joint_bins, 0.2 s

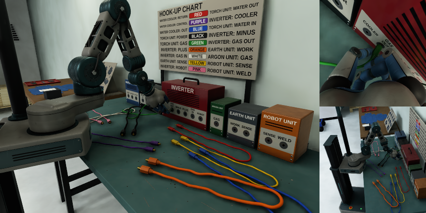R joints -36 18 25 144 2 -29 93, 578 214 55, 63 18 -76, 27 -96 0, 6, tips 0 -14 160, -14 0 124, 0 11 153, 24 0 95. Torso joints 593. Base. Camera 139 -742 391, 37 88 -28, 92 -39 -2

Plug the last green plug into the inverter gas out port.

130 128 127 134 127 123 126 0 128 130 125 128 128 128 128 128 128 128 128 128 128 128 128 128
